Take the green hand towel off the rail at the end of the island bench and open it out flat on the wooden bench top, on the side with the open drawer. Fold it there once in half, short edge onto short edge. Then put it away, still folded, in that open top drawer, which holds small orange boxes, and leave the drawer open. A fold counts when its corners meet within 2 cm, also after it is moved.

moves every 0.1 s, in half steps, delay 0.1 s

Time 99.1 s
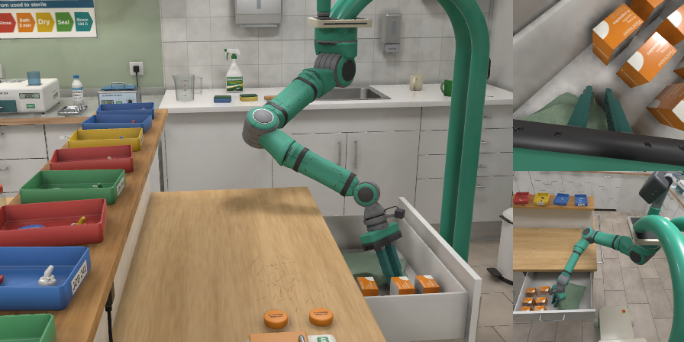C517 R603707631530590468426501433028e504602695

R504504491
R502502492500500500504
hold
R502498499
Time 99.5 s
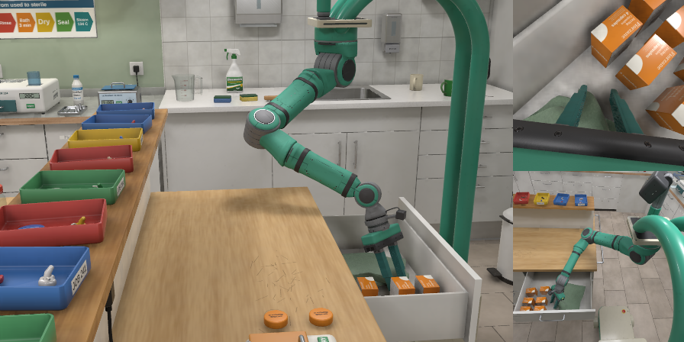C517 R604707629530590468426501433046e505602694

R501482502498496501500
R501466506498492501507
R501452513501484502500
R502448522502476503500e491430482
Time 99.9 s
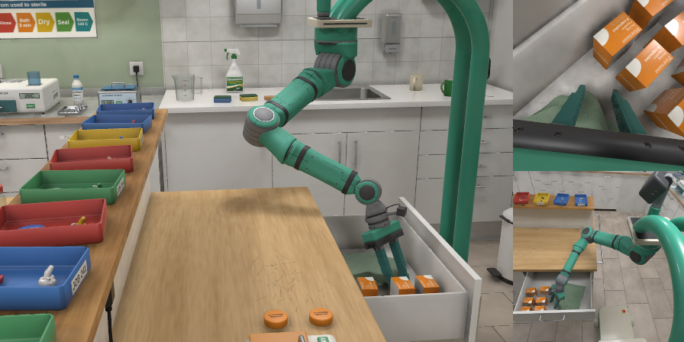C517 R604702630531590469429500430053e503597693

R505462523502472503500
R505478520504472502500
R502490511504482502500
R502496503
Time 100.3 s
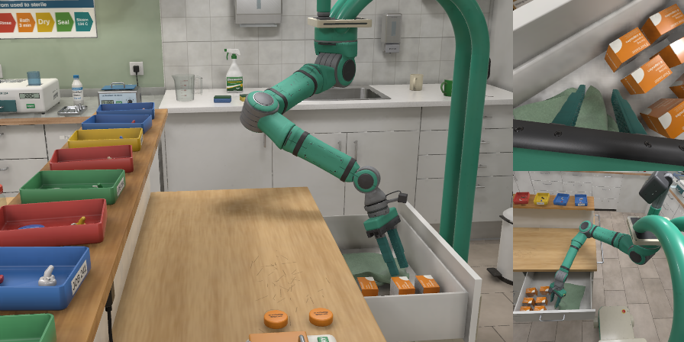C517 R605695635534591477444500417053e504586690

hold
hold
R500498512500492500500
R503496524501484502503
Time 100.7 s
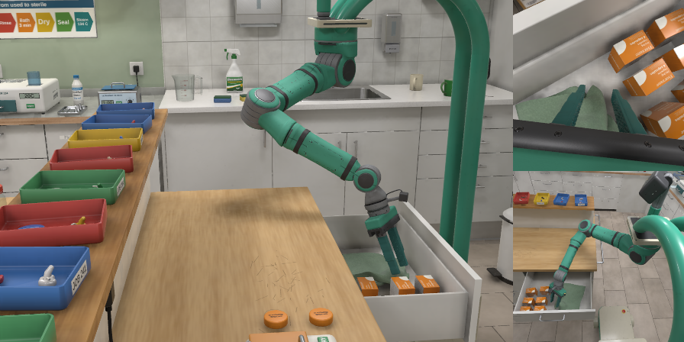C517 R605695635534591478445500416053e504585689

R507494538501474506500
R510492548502466508500
R509490553502462508500
R508490551504464507500e517460482
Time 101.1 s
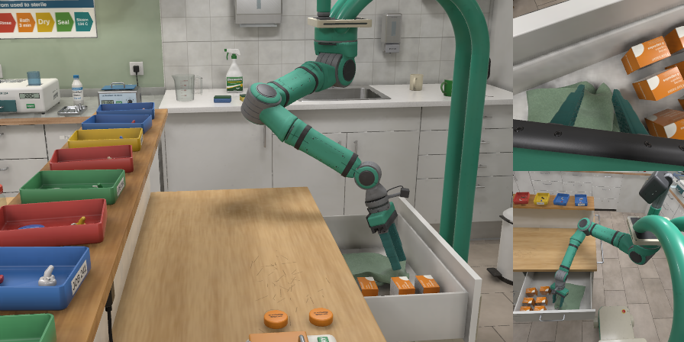C517 R607694644534593486464499407056e505579687

R508492544503470505500
R505496532503478505500
R503498517502488503500
hold
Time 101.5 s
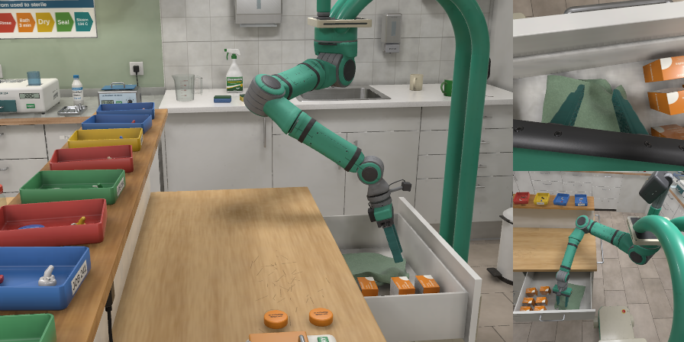C517 R608692652532594494483500402056e508574685

hold
hold
R502506492502504499510
R506516482503510498525
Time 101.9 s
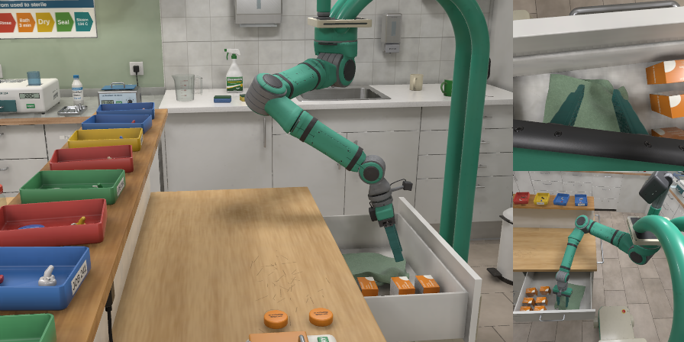C517 R608693651532595494482500402057e508574684

R509526476502514496500
R509534473502516496500
R506540480
R505544490502504499500
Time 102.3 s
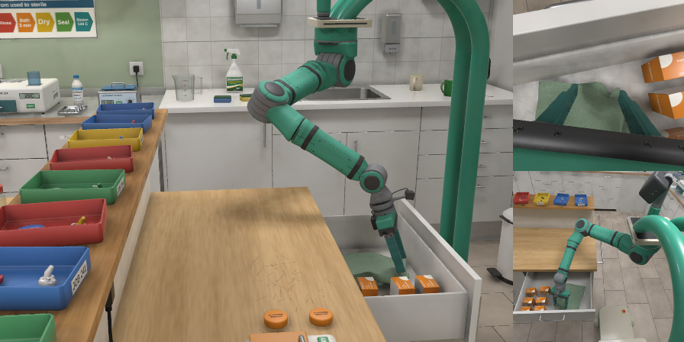C517 R610700646534594493473503404081e510582684

R502540496
R500532500
R498522501
R500514500
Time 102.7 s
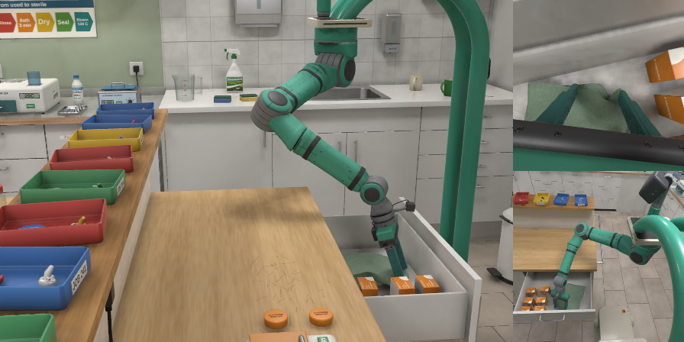C517 R610707646534594494473503404080e512587684

hold
hold
hold
hold
R500504504500496500507
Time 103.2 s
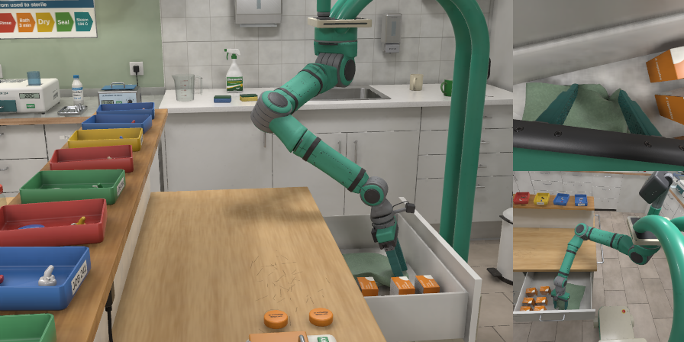C517 R610707646534594493473503404080e512587684

R501504509500490500518
R501504513502484499500
R499504514502480499512e506490494
R501504516500478500500
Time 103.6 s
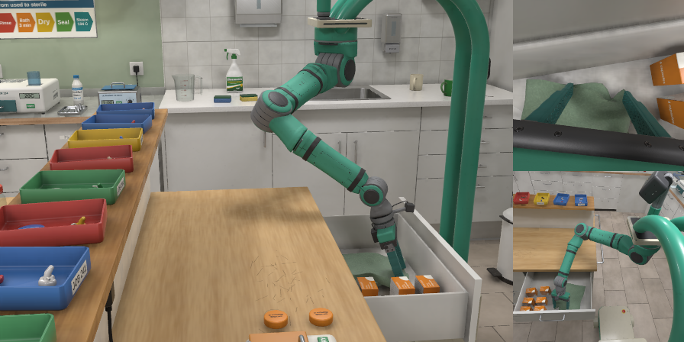C517 R610707648534594496482502402110e512586683

R502504515500478500511
R503504517502478499500
R501504516503480501506
R499504514503484501500
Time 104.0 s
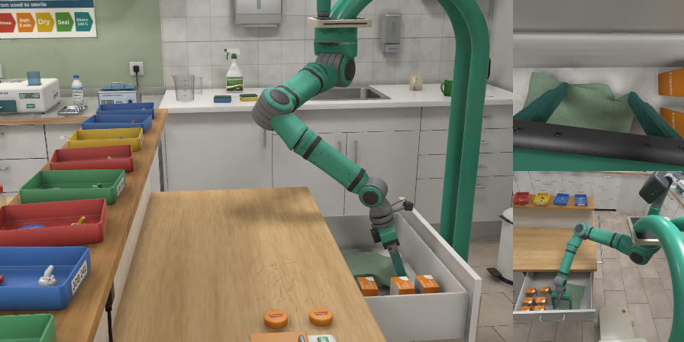C517 R610707650535594501497502400126e513585682

R500504512500488500500
R501504509500492500500
hold
hold
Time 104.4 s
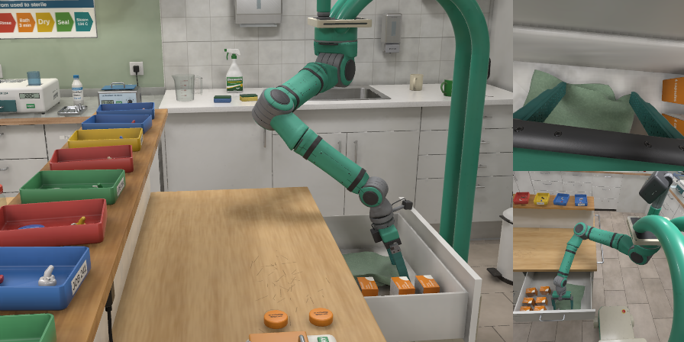C517 R611707652534594502503501400126e513585682

R501494502503500501497
R501486502503500501492
R500476504
R500468507500500500490
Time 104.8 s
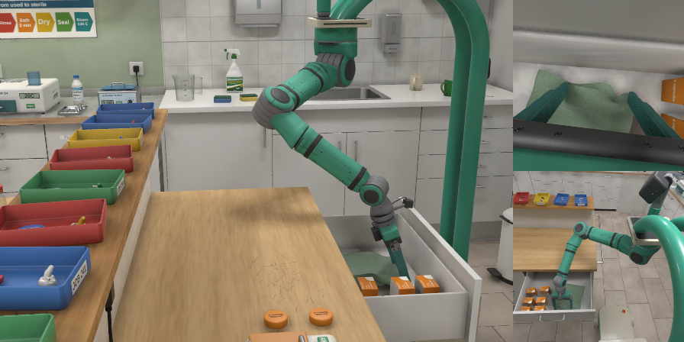C517 R611704652534594503502502400118e513583682

R497468514500504500460
R495474519498506501460
R494480518497506499475
R497486514499506498500
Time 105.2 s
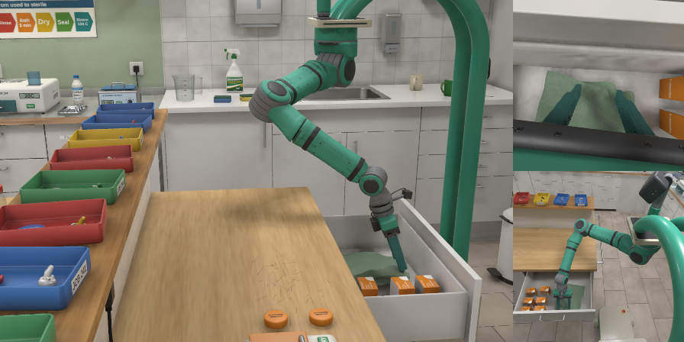C517 R610699655534594501499501400054e510578683

R498494508500504500500
hold
hold
hold
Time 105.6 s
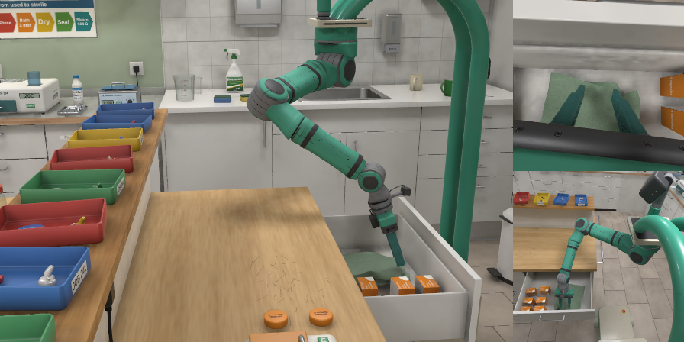C517 R610698656534594500497501400054e509578684

hold
R500506500
R503516501497502499500
R504524502497504499500
R504528502497504499500
R503528501497504499500
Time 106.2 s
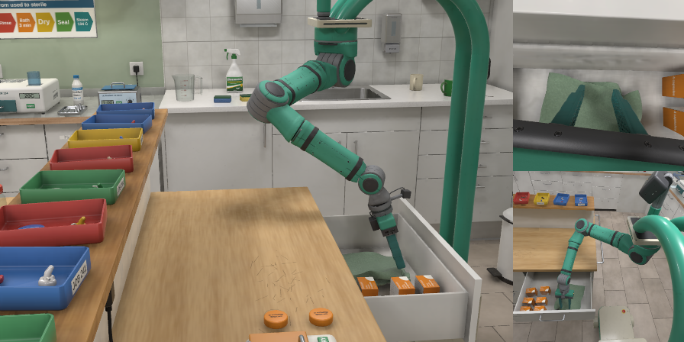C517 R610702657534594498496500400054e510582684

R503522501
R500514500e507506496
R500510500
hold
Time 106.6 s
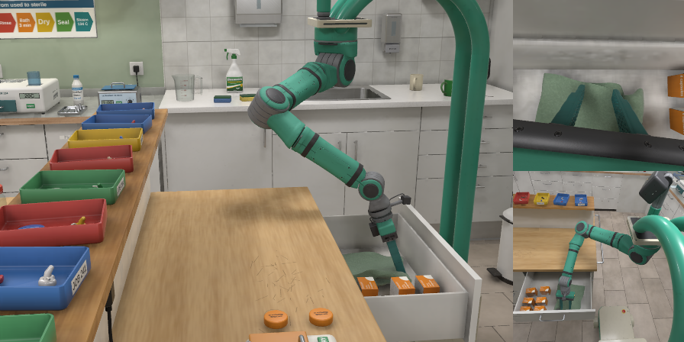C517 R611706657535594497494499400054e511584684

hold
hold
hold
hold
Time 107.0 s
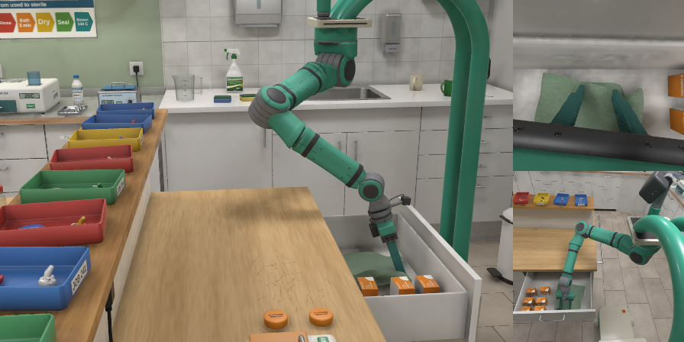C517 R611706657535594496494498400054e510584684

R500504500
hold
R501504502501500502490
R501504502501500502490
R499504503500500500496
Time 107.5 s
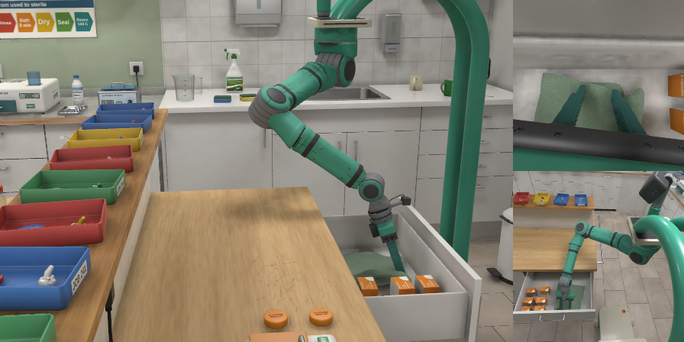C517 R611706656534594496494498400044e511584684

hold
R499504503502500499490
R499504503503500501490
R499504503503500501495
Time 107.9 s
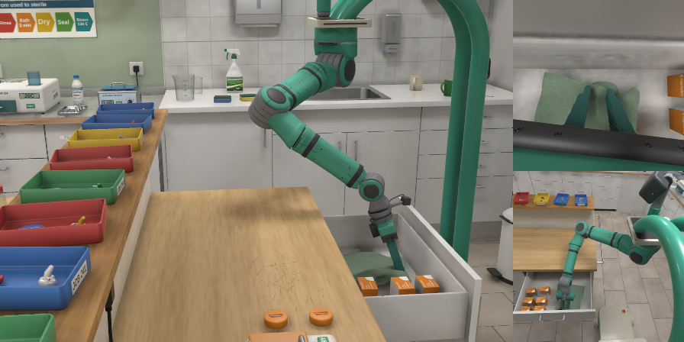C517 R611706656534594496494498400031e511584684

hold
R499506503500500500490
R499506503500500500490
R499504503503500501495
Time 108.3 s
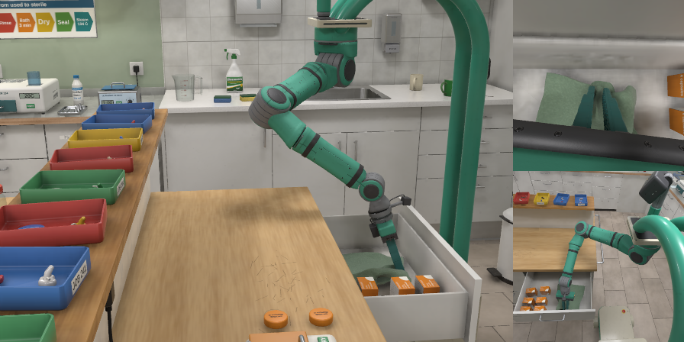C517 R611706656534594496494497400017e510584684

hold
R499506503503500501495
hold
R499504503
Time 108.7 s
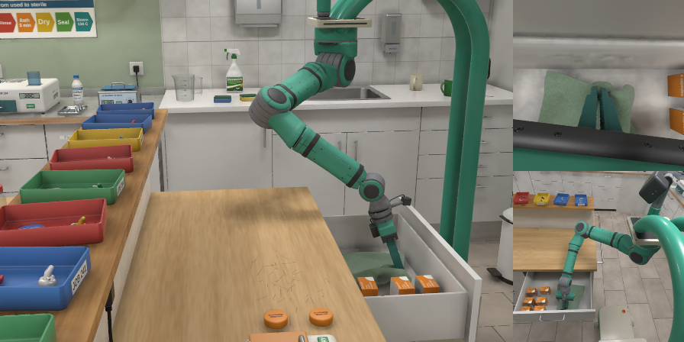C517 R611706656534594496494498400007e511584684

hold
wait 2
R499506503500500500500
R499506503500500500514
R500504504
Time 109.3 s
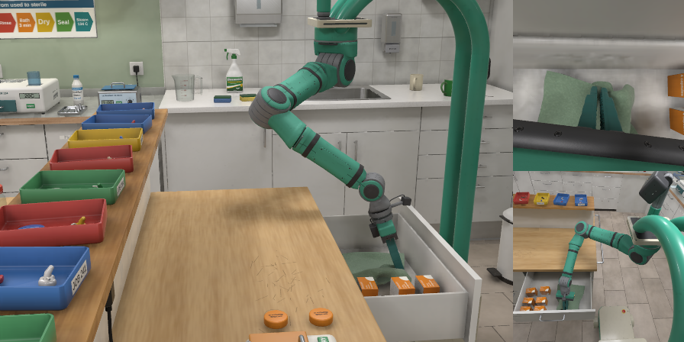C517 R611706657534594496494498400021e511584684

R500504504500500500520
R500504507
R500506507498500501520
R501506509
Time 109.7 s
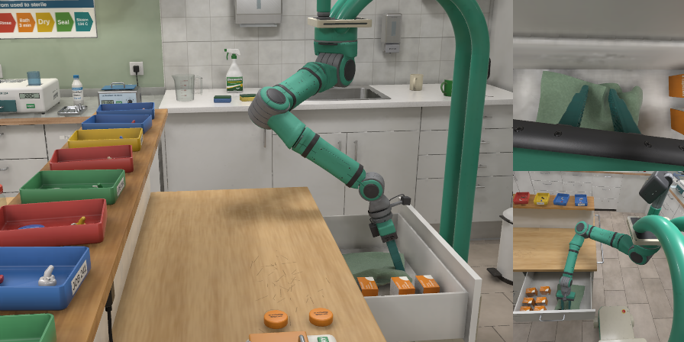C517 R611707658534594495494497400060e510585684

R500504507498500501514
R500506507
R499506506500500500500
hold
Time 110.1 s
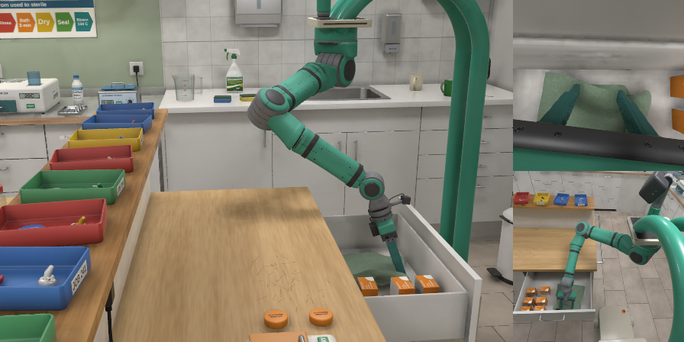C517 R611707658534594494494496400074e510585685

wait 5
R499506506503500501500
hold
R499506503503500501490
R499508503503500501490
R499506503500500500490
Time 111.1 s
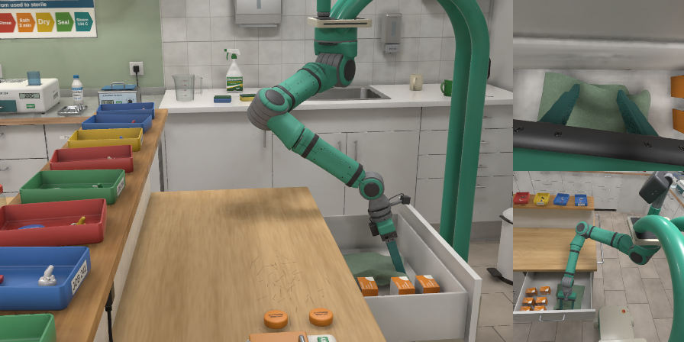C517 R611707659534594494494496400064e510585685

R499506503500500500490
R499506503500500500490
R499506503500500500490
R499508503498500501490
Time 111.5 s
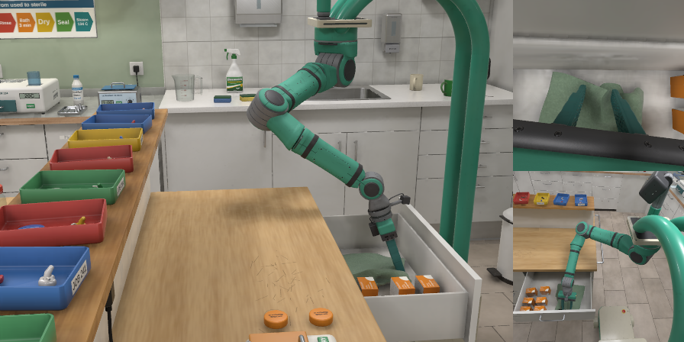C517 R611707659534594493494495400045e509586685

R499506503500500500490
R499506503500500500490
R499506503501500502490
R499506503503500501490
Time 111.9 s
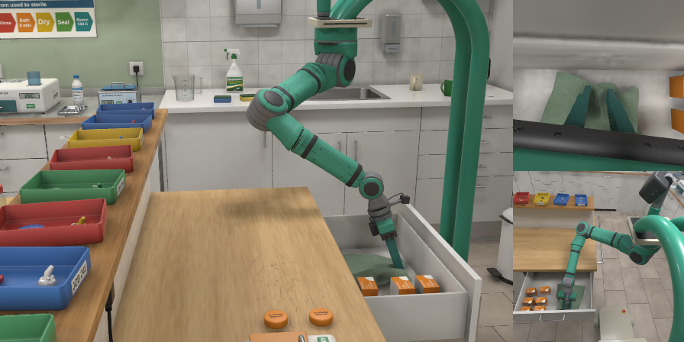C517 R611707659534594492494493400026e509586686

R499506503503500501490
R499506503502502499490
R498506504500502500491
hold
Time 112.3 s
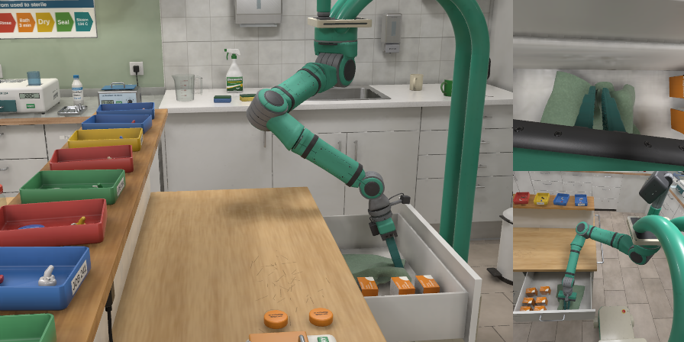C517 R611707659534594492494494400008e508586686

R500506504503500501497
hold
hold
hold
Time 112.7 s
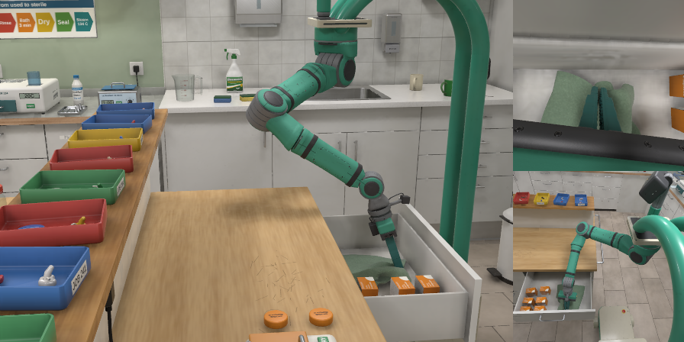C517 R611707659534594492493494400005e509586686

hold
R498494501502498499509
R497488502503498501500
R492480502504498500500
R490470499504496500500
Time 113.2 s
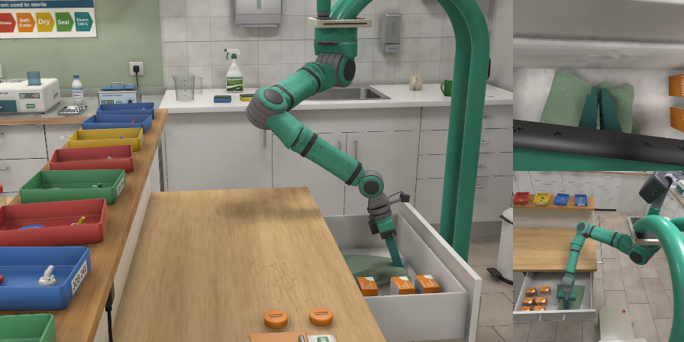C517 R610704659534594494495495400006e508584686

R485464498506496501500
R482464497505496504500
R479466496505496504500
R477468498504496502500
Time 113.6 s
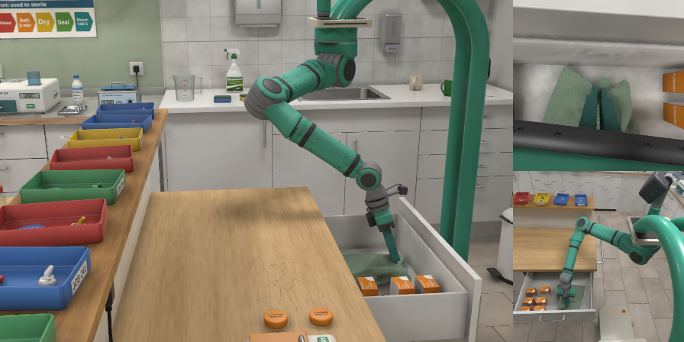C517 R606697658532595498497498400006e507575685

R480474498504496502500e496466500
R485480498
R493490500503498501500
hold
